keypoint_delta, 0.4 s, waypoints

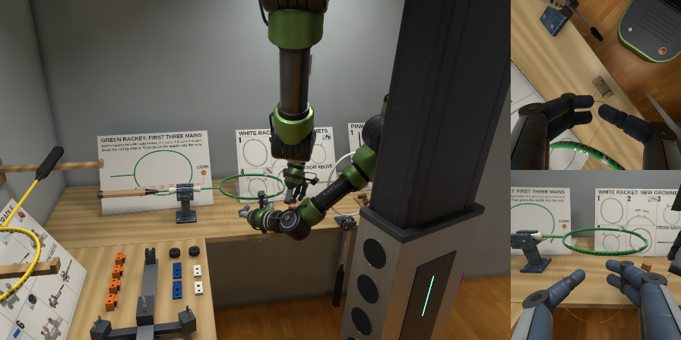R 18 650 1119, -19 24 95, 97 -10 22, 29, tips 0 -24 145, 12 22 146, -12 22 146. L 165 672 1204, 13 97 21, -54 24 -81, 5, tips 0 12 129, 12 -11 130, -12 -11 130. Base. Camera 1561, 1 42 91, 100 -3 0

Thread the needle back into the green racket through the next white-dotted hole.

R500500500t500500500i500500500m500500500 L501428499497501496502499504t500499500i500500500m500500500 B500500500
